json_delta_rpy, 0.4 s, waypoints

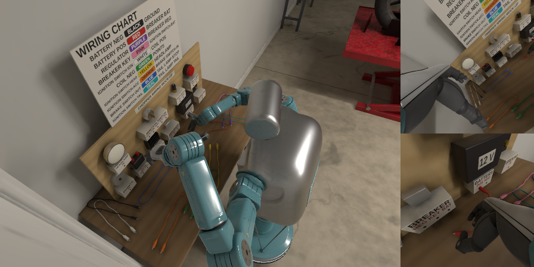R 565 -83 861, 34 58 -74, 47 -79 -40, 18, tips 17 23 107, 17 69 108, 6 44 74. L 329 341 1283, 0 0 -100, -100 0 0, 96, tips 15 12 123, 21 -106 124, 4 -106 125. Base. Camera 13 601 1927, 35 -52 -78, -87 -49 -6

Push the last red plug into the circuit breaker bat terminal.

{"right": {"position": {"x": -3.6, "y": -1.7, "z": -10.4}, "rotation": {"roll": -13.6, "pitch": -8.3, "yaw": 17.9}, "grip": 0.15, "thumb": {"thumb_x": 0.1, "thumb_y": 2.2, "thumb_z": -1.0}, "index": {"index_x": 0.5, "index_y": -4.7, "index_z": -1.5}, "middle": {"middle_x": 0.1, "middle_y": -0.1, "middle_z": -0.5}}, "left": {"position": {"x": -0.1, "y": 0.1, "z": 0.0}}}
